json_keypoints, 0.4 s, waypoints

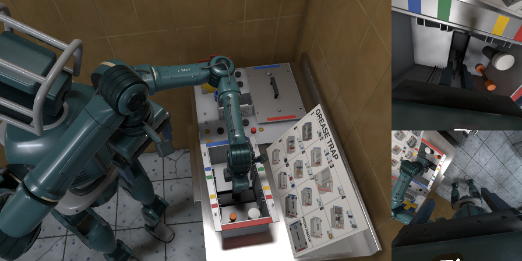R 351 29 562, 0 0 -100, 0 -100 0, 110. L 443 253 113, 0 0 -100, 68 -73 0, 19. Base. Camera 657 -166 1144, -37 42 -83, 82 57 -7
{"right": {"points": [350.9, 28.4, 682.1, 351.0, 93.5, 562.2, 350.9, -36.5, 562.0]}, "left": {"points": [443.6, 253.1, 233.5, 456.8, 238.6, 113.5, 430.0, 267.3, 113.5]}, "base": [0.0, 0.0, 0.000]}

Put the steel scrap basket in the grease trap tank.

{"right": {"points": [350.6, 28.5, 681.9, 350.7, 93.7, 561.9, 350.6, -36.3, 561.8]}, "left": {"points": [438.3, 260.7, 272.6, 451.0, 246.8, 152.5, 423.9, 275.3, 152.7]}, "base": [-0.4, -0.4, 0.000]}
